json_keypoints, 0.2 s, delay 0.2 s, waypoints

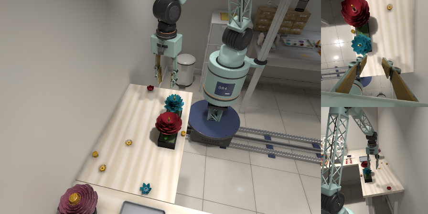R 512 -363 208, 1 1 -100, -25 -97 -1, 62. Base. Camera 1278 -208 788, -69 -17 -70, -23 97 0
{"arm": {"points": [510.8, -364.4, 328.0, 522.1, -323.5, 208.5, 501.9, -403.3, 207.6]}, "base": [0.0, 0.0, 0.000]}

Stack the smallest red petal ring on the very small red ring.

{"arm": {"points": [453.0, -418.3, 318.0, 453.4, -377.4, 198.0, 452.8, -459.7, 198.1]}, "base": [0.0, 0.1, 0.000]}
